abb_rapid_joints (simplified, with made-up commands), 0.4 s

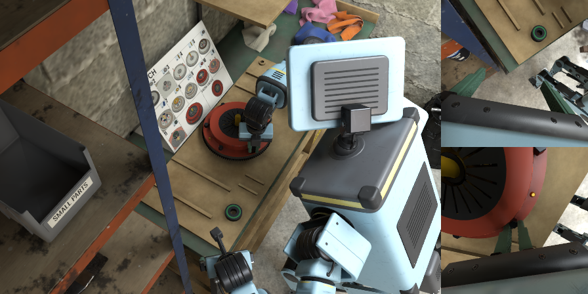R joints 138 17 -93 108 -77 87 -31, 430 -13 71, 0 0 -100, -86 -52 0, 14. L joints 149 114 -78 138 119 -93 -15, 289 399 154, 33 -35 -88, -72 -70 0, 110. Torso joints 299. Base. Camera 89 724 1237, 31 -48 -82, -84 -55 0
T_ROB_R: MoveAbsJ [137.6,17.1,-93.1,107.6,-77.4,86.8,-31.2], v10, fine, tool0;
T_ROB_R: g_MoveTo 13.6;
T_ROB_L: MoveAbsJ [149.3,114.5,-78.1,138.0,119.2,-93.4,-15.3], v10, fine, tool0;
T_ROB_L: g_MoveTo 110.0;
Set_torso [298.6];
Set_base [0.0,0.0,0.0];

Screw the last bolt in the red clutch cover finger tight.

T_ROB_R: MoveAbsJ [137.8,17.1,-93.0,107.6,-77.2,87.0,-30.9], v10, fine, tool0;
T_ROB_R: g_MoveTo 0.0;
T_ROB_L: MoveAbsJ [149.3,114.5,-78.1,138.0,119.2,-93.4,-15.2], v10, fine, tool0;
